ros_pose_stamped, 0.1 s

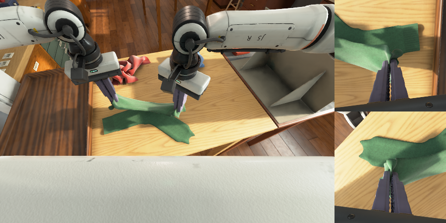R 380 -40 120, 0 0 -100, 58 81 0, 4. L 417 201 121, 0 0 -100, -34 94 0, 4. Base. Head 0 60. Camera 137 0 507, 50 0 -87, 0 -100 0
right_pose: {position: {x: 0.3798, y: -0.0398, z: 0.1205}, orientation: {x: 0.304, y: 0.953, z: -0.001, w: 0.000}}
right_gripper: {position: 0.0041}
left_pose: {position: {x: 0.4172, y: 0.2007, z: 0.1207}, orientation: {x: 0.172, y: -0.985, z: -0.001, w: 0.000}}
left_gripper: {position: 0.0040}
base: {forward: 0.0000, left: 0.0000, turn_left: 0.000}
head: {pan: 0.001, tilt: 1.046}

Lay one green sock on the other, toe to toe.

right_pose: {position: {x: 0.3857, y: -0.0408, z: 0.1094}, orientation: {x: 0.303, y: 0.953, z: 0.000, w: 0.000}}
right_gripper: {position: 0.0010}
left_pose: {position: {x: 0.4222, y: 0.2007, z: 0.1097}, orientation: {x: 0.173, y: -0.985, z: -0.001, w: 0.000}}
left_gripper: {position: 0.0017}
base: {forward: 0.0000, left: -0.0001, turn_left: 0.000}
